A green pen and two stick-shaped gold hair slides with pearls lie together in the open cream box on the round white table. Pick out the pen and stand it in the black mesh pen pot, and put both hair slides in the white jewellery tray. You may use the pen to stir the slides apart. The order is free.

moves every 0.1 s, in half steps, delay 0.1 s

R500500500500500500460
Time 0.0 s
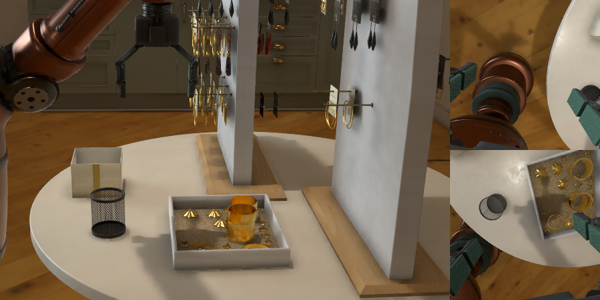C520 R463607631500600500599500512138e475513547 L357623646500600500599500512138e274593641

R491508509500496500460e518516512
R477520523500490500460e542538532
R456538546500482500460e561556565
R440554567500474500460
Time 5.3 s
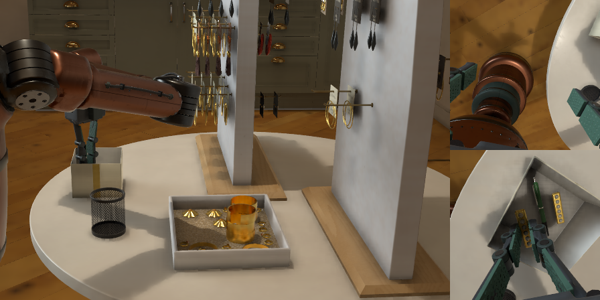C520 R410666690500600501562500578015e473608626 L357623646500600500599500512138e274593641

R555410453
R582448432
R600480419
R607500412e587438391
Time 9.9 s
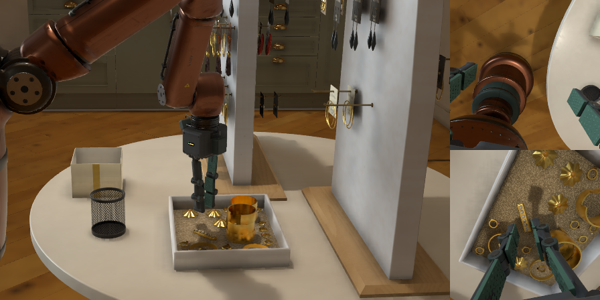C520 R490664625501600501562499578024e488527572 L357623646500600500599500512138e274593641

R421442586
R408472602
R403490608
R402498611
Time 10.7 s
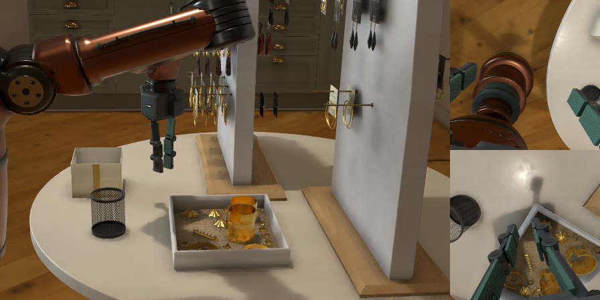C520 R463654657500600499562500579024e500555579 L357623646500600500599500512138e274593641

R399500611
R398500612
R398502612
R399502611
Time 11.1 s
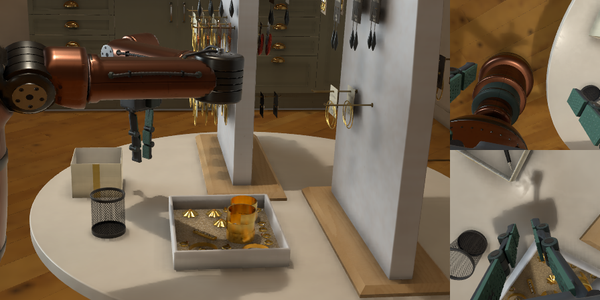C520 R447655675500600499562501578024e497586597 L357623646500600500599500512138e274593641

R399502611
R402500607
R406500603
R422500587
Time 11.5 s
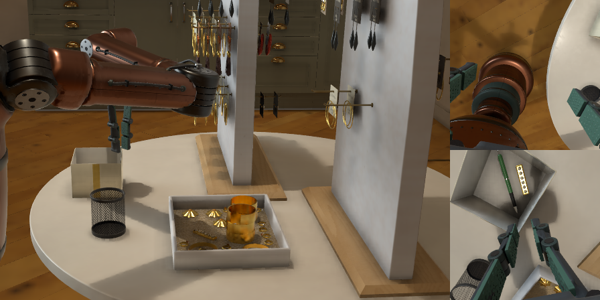C520 R431655693500600499562501579024e484599618 L357623646500600500599500512138e274593641

R440500567
R465500540
hold
hold
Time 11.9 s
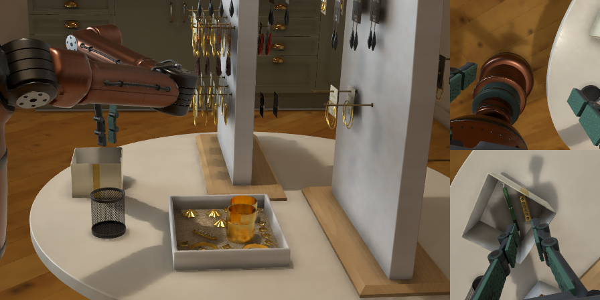C520 R421655703500600499562501579024e471602630 L357623646500600500599500512138e274593641

hold
R500500500
hold
R500508500
R500524500
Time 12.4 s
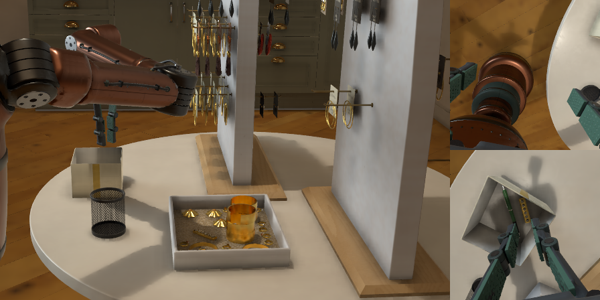C520 R421655704500600500562500579024e471602630 L357623646500600500599500512138e274593641

R500548500
R500574500
R500592500
R500600500
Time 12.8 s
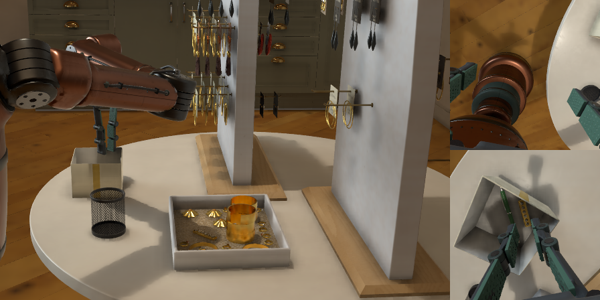C520 R421663704500600500562500579024e470605630 L357623646500600500599500512138e274593641

R500598500
R499586498
R500570497
R499550498
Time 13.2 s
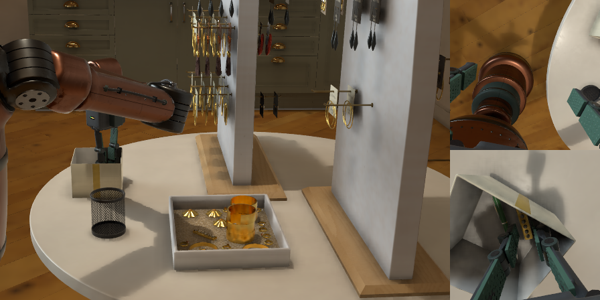C520 R421679704500600499562500579024e469612628 L357623646500600500599500512138e274593641

R500532500
R500516500
R500506500
hold
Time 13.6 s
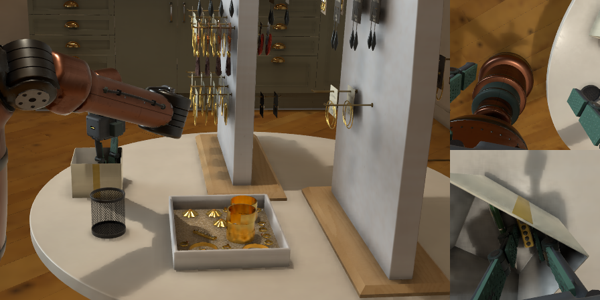C520 R421684704500600500562500579024e468615627 L357623646500600500599500512138e274593641

R499500498500500500490
R500500500500500500490
R500500500500500500477
hold
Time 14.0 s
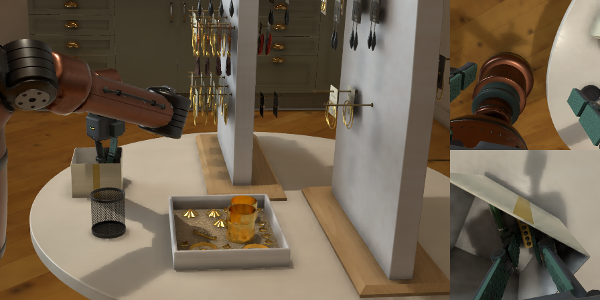C520 R421685704500600500562500579016e468615627 L357623646500600500599500512138e274593641

hold
hold
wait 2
R500478500e507484503
R500454500
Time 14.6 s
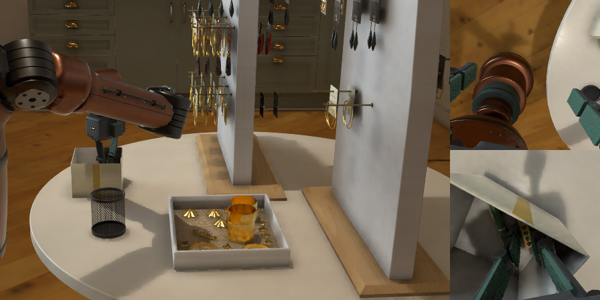C520 R421685704500600500562500579015e468615627 L357623646500600500599500512138e274593641

R500416500
R499390498
R500372497
R505366494
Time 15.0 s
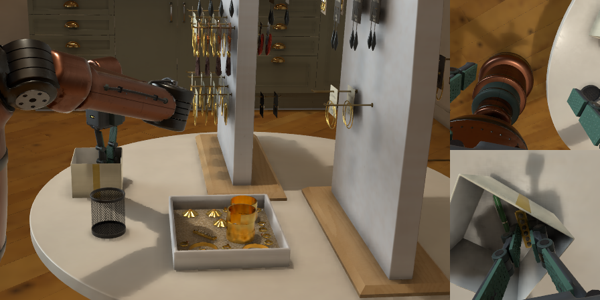C520 R421674704500600500562499579015e470610628 L357623646500600500599500512138e274593641

R525384473
R549408448
R572448422
R587480409
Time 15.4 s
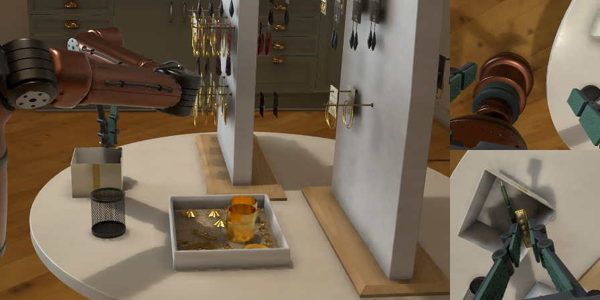C520 R424655701500600501562499579015e475601627 L356623646500600500599500512138e274593641

R593502400
R595510398
R595510398
R596510397
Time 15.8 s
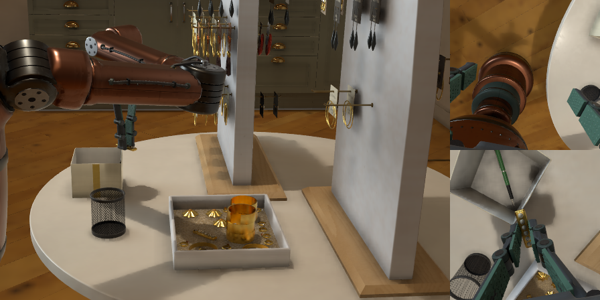C520 R439653686500600501562499579015e489595611 L357623646500600500599500512138e274593641

R595510398e560404381
R594510397e547378383 Le500502500
R594508397
R594508397
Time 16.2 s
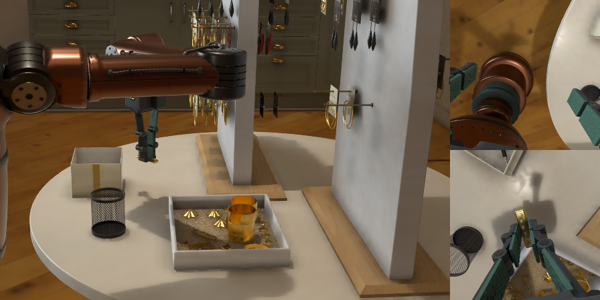C520 R455655669500600501562499578015e500581592 L357623646500600500599500512138e274593641

R594508397
R593508400
R591506404
R586506410
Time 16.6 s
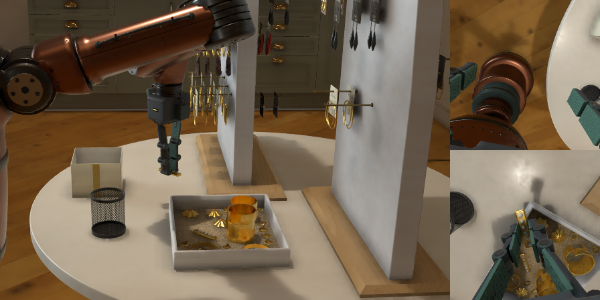C520 R470656652500600500562500579015e498549578 L357623646500600500599500512138e275593641

R572504425
R554502442
R532500465
hold
